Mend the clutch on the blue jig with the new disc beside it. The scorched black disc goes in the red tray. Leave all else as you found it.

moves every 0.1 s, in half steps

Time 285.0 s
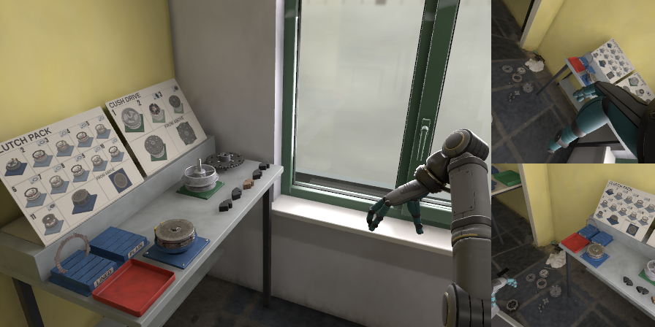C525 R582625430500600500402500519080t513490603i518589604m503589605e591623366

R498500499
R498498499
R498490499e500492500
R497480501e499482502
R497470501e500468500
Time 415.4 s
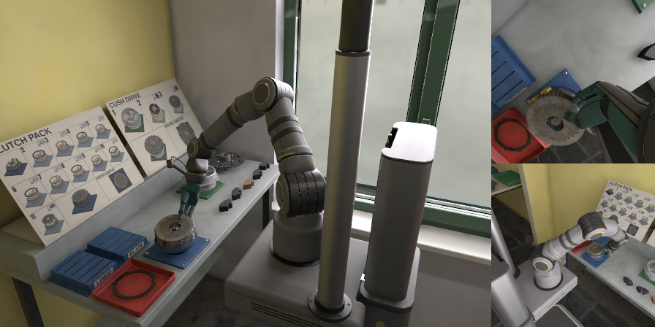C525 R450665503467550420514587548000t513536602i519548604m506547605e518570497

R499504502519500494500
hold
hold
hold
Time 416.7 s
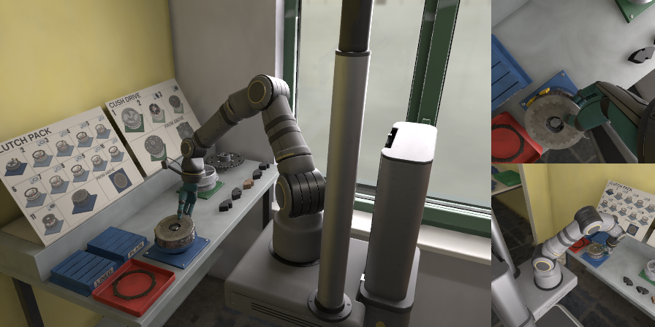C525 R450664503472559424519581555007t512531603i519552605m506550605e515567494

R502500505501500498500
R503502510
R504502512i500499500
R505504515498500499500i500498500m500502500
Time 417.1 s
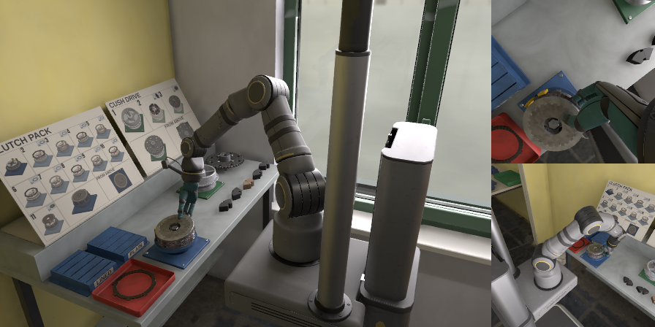C525 R450664504472559424520581556008t512531603i519552605m506550605e515567494

R505504515497500501500
R504504512
R504504512
R502502511500500500500
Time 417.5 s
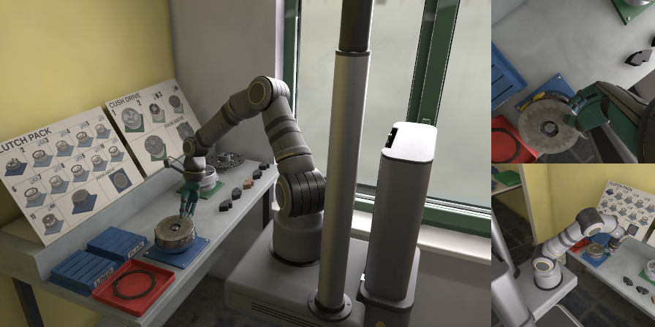C525 R451665506472558424519581555007t512531603i519551605m506551605e516568495

R502502511505500498500
R503502510508500496500
R503500510512500496500
R504498508514500496500i499500499
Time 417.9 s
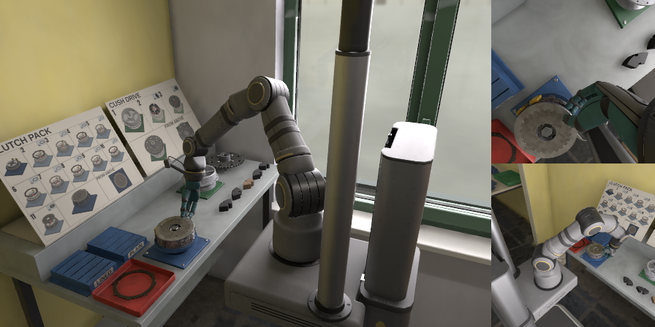C525 R452665508473561426521579558008t512531603i519551605m506552605e515568494

R502494505519500494500m500499500
R501488503522500491500t500498501i500501500m500501500
R499488502520500492500t500497501i501502501
R499490502t500496501
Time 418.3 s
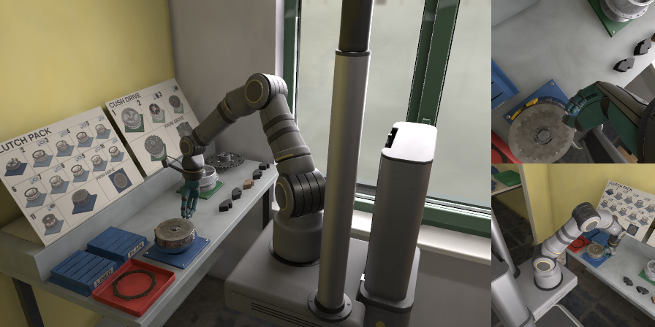C525 R452664509475570433524571566010t512529604i519552605m506553605e513565490

R499494502505500498500
R501498503503500499500
hold
R500500500t501499500
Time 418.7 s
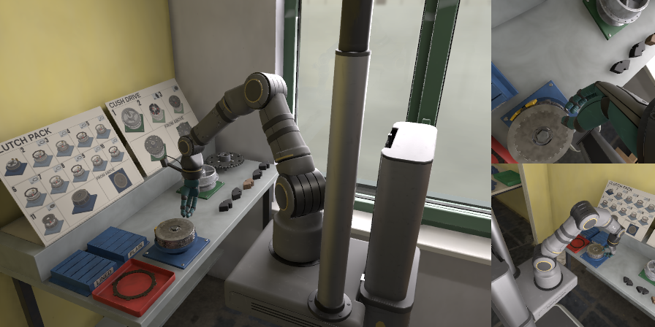C525 R452664509476572435524569568014t512527604i520553605m506553605e513564489

hold
hold
R500490500504494499500t500494500i500506500m499505500
R501480496511488500500t500489500i500511500m499511500
R501466490521478501500t500484500i500516500m500515500
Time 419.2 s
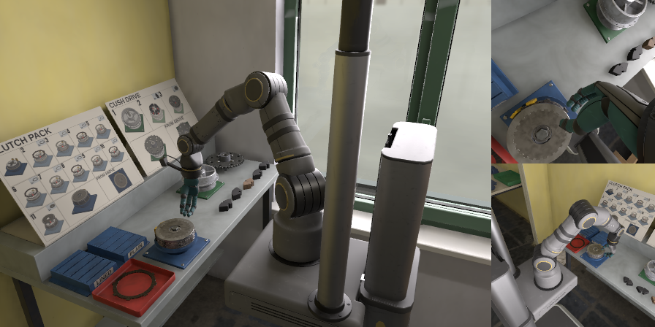C525 R453662509479574437522567571029t513519604i520561606m505561605e513563488

R502460482527472501500t500484500i500515500m500516500
R506464466531466502500
R507476449534466501500m500505500
R508486435534464501500
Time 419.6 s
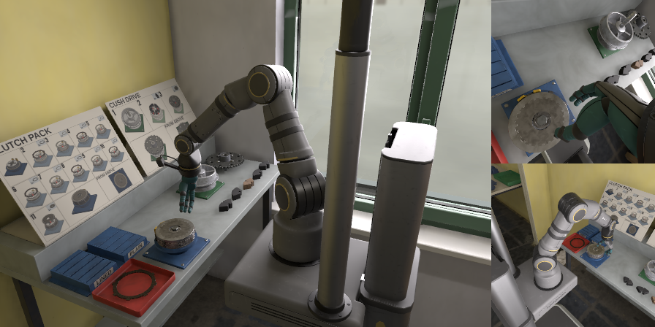C525 R454657504488585448507553585055t513506604i520573606m505573605e515557478

R508494429534466501500
R509496425534464501500
R507498424534464501500
R508498422534464501500
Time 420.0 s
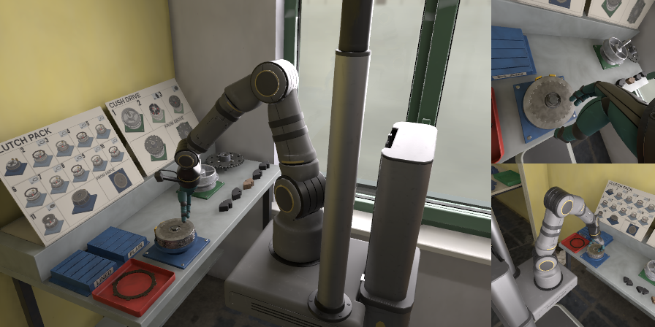C525 R455657492497593464488535593055t513505604i520573606m505573605e518552466

R507500424532466500500
R509502425532466500500
R510506427530468500500
R509514433527472501500
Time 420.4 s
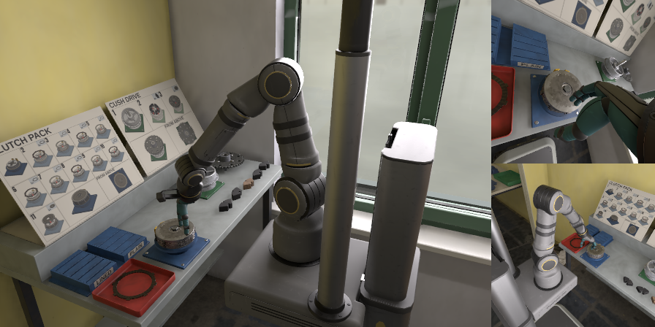C525 R457658480502598482470518594055t513505604i520573606m505573605e520550457

R508522441523476502500
R506530451519480500500
R505536461515484501500
R504534476
